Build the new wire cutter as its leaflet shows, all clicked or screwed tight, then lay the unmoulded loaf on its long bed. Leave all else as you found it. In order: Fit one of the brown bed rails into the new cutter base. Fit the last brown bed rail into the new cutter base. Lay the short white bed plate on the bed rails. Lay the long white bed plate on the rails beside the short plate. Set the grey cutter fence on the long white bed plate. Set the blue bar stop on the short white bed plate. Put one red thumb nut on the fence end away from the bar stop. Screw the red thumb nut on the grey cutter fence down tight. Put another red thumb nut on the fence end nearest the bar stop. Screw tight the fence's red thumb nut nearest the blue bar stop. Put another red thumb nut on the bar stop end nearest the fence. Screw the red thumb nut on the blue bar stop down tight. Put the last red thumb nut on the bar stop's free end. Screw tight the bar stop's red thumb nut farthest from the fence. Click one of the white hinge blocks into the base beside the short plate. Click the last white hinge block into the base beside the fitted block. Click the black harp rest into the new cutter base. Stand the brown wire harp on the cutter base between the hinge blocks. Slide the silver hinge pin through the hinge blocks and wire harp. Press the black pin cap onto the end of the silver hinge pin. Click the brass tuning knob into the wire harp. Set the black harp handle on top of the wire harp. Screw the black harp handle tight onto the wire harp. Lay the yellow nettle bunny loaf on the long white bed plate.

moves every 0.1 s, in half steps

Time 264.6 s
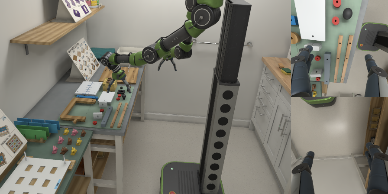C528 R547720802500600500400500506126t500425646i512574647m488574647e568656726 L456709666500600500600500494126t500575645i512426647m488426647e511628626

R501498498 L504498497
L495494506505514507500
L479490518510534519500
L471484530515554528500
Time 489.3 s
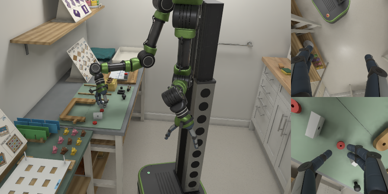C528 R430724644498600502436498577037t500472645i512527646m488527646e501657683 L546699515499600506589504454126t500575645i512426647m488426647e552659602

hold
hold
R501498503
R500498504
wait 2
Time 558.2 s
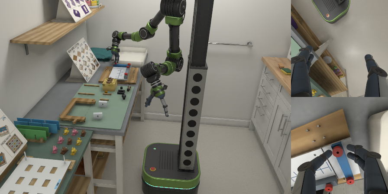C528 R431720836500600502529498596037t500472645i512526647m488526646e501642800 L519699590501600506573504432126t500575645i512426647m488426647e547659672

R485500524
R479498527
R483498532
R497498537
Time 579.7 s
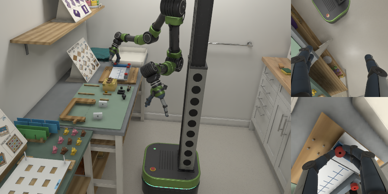C528 R430721834504600502581495559016t500482645i512515646m488516646e510649792 L518699590501600506573504432126t500575645i512426647m488426647e547659672

R502498501499572502500i500490496m500486495
R504498500499540502500
Ri500492497m500483494
hold
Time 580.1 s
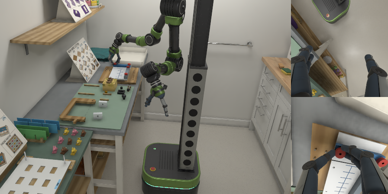C528 R430721835504600500595496532016t500482645i512512646m488518647e513651789 L518699590501600506573503432126t500575645i512426647m488426647e547659672

R505498494
Ri500495497m500482493
Rt500509497i500497499m500491497
Rt500499500i500499500m500499500
Rt500498500i500501500m500501500
Rt500497500i500503500m500502500
Rt500497500i500504500m500504500
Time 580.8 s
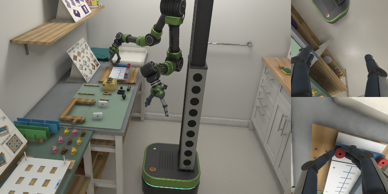C528 R430721835504600501595496531020t500480645i512513646m488520647e513651789 L519699590501600506573503432126t500575645i512426647m488426647e547659672

Rt500493500i500512500m500508500
Ri500515500
Ri500513500m500504499
Ri500505500
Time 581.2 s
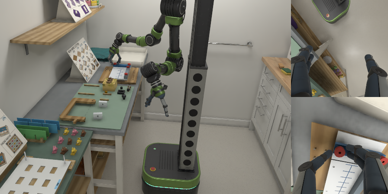C528 R430721834504600501595496531036t500473645i512526646m488527647e514652789 L519699590501600506573504432126t500575645i512426647m488426647e547659672

hold
R502492501i500498500
R502476501
R502462488502498501500t500501500i500500501
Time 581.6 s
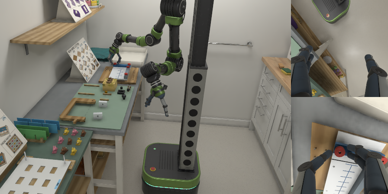C528 R430720834504600501595496531037t500473645i512527646m488527646e514652789 L518699590501600506573504432126t500575645i512426647m488426647e547659672

R502452465502494501500t500505499i500497500m500496500
R503454434502488501500t500502500i500497500m500497500
R504464401503482504500t500505499i500495499m500496499
R505478378503476504500t500499500i500499500m500500501
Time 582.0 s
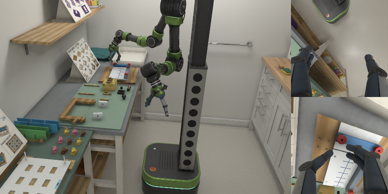C528 R430713825503600502593496536031t500476645i512524646m488524646e517654783 L519699590501600506573504432126t500575645i512426647m488426647e547659672

R505486365503474504500
R504490362503474504500t500498501m500501501
R505494361503474504500
R504496362502474505500
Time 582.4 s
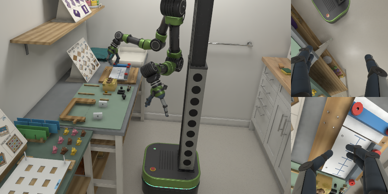C528 R430711803500600505587497550032t500475645i512524646m488525647e524658774 L519699590501600506573504432126t500575645i512426647m488426647e547659672

R504496362500472504500
R504496362500472504500
R504496362503472504500
R504498362503474504500
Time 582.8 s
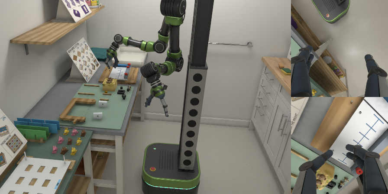C528 R430711779497600506578498563032t500475646i512524646m488525647e529659769 L519699590501600506573504432126t500575645i512426647m488426647e547659672

R504498362502474505500
R504500362502474505500
R506500363502472505500
R504500362501472503500
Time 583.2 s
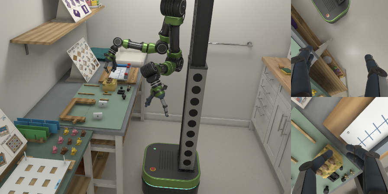C528 R430711756493599508567499574032t500475646i512524646m488525647e531659765 L519699589501600506573504432126t500575645i512426647m488426647e547659672

R504500362501472503500
R503502364502474505500
R505502365502474505500
R506502363502472505500
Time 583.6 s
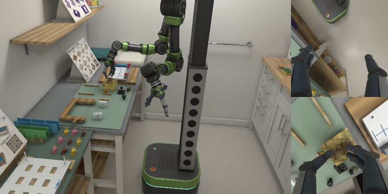C528 R430711733490599508554498584032t500475646i512524646m488525647e529659761 L518699589501600506573504432126t500575645i512426647m488426647e547659672

R504502362500472504500
R506504363501472503500
R504504362501474503500
R505506365503474504500
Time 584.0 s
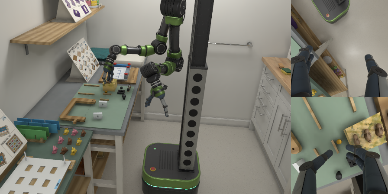C528 R429712710487599508540498592032t500475646i512524646m488525647e523657755 L519699589501600506573504432126t500575645i512426647m488426647e547659672

R505506365502474505500
R503508364502472505500
R505508365502472505500
R505512365500472504500
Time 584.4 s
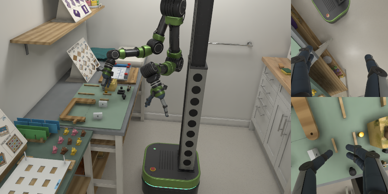C528 R429714687483598508525497597032t500475646i512524646m488525647e516654746 L519699589501600506573504432126t500575645i512426647m488426647e547659672

R506516368500474504500
R504520383501478503500
R504524410501482503500
R504520441501488503500
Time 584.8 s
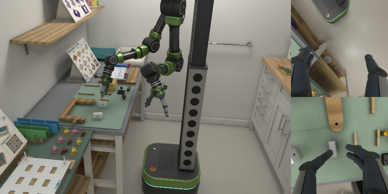C528 R429717666480598506512496599032t500475646i512524646m488525647e508647734 L518699589501600506573504432126t500575645i512426647m488426647e547659672

R504512471
hold
hold
hold
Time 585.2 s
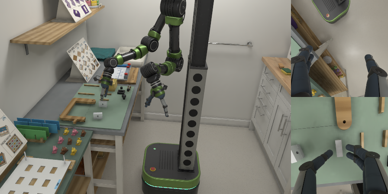C528 R429719662480598506509496599032t500475646i512524646m488525647e507645731 L519699589501600506573504432126t500575645i512426647m488426647e547658672

hold
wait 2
R501498503
hold
hold
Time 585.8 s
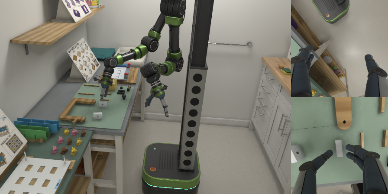C528 R429719662480598506510496599032t500475646i512524646m488525647e507645731 L519699589501600506573504432126t500575645i512426647m488426647e547659672

R500518504498498499500
R500536504
R500544504
R501542503
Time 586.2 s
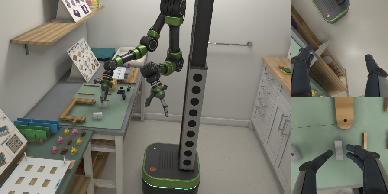C528 R429725662480598505509497600032t500475646i512524646m488525647e505644731 L519699589501600506573504432126t500575645i512426647m488426647e547659672

R503534504
R504526502
R504514502
hold
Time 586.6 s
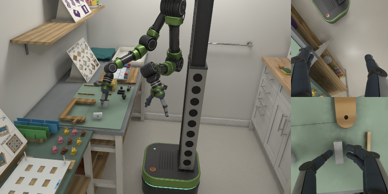C528 R429729663480598505509497600032t500475646i512524646m488525647e504643729 L519699589501600506573504432126t500575645i512426647m488426647e547659672

hold
Rt500505500i500496500m500495499
Ri500495500m500494499
Rt500505500m500494500
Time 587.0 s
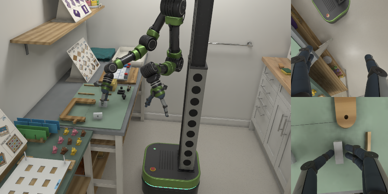C528 R429729663480598505509497600025t500479646i512521646m488520646e504643729 L519699589501600506573504432126t500575645i512426647m488426647e547659672

Rt500505500i500495500m500495500
Rt500505500i500495500m500495500
Rt500505500i500495500m500495500
Rt500501500i500499500m500499500
Rt500512495i500492497m500491497
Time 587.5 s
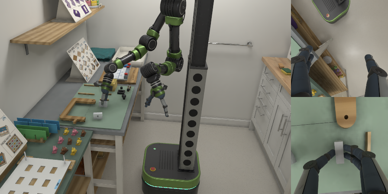C528 R429729663480598505509497600017t500482646i512517647m488517647e504643729 L519699589501600506573504432126t500575645i512426647m488426647e547659672

Rt500523488i500483492m500483492
Rt500530482i500476489m500476488
Rt500528484
Ri500476489m500476489
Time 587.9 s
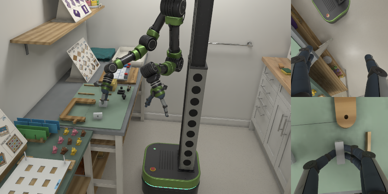C528 R429729663480598505509497600013t500486644i512516646m488516646e504643729 L518699589501600506573504432126t500575645i512426647m488426647e547659672

hold
hold
R502486501
R501474503
R500454504
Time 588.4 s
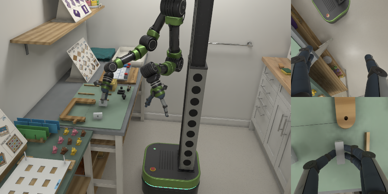C528 R429727663480598505509497600013t500486644i512516646m488516646e504643730 L518699589501600506573504432126t500575645i512426647m488426647e547659672

R495440513
R481434542500498500500
R463440575
R447454603500496500500
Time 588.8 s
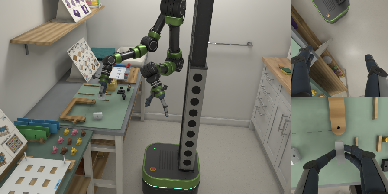C528 R425717670480598505508497600013t500486644i512516646m488516646e506646735 L519699589501600506573504432126t500575645i512426647m488426647e547659672

R439470617500496500500
R435484622500496500500t500526486m500475488
R435494622500496500500
R436502620502496501500
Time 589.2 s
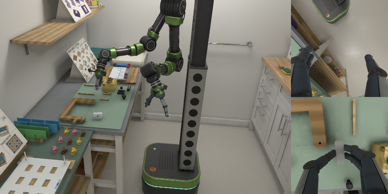C528 R414714690480598504505497600013t500486644i512516646m488516646e504648743 L518699589501600506573504432126t500575645i512426647m488426647e547659672

R439508613502496501500
R452518592
R467522568500498500500
R482518540
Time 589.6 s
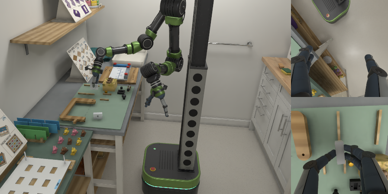C528 R406717705480598504503497600013t500486644i512516646m488516646e499646748 L518699589501600506573504432126t500575645i512426647m488426647e547659672

hold
hold
hold
hold
B500498500
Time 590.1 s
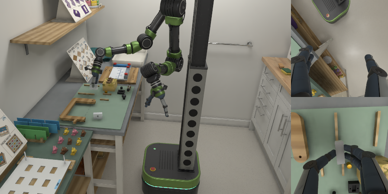C528 R405718706480598504503497600013t500486644i512516646m488516646e498646749 L519699589501600506573504432126t500575645i512426647m488426647e547659672

B500492500
R503498504 B500484500
B500475500
B500467500
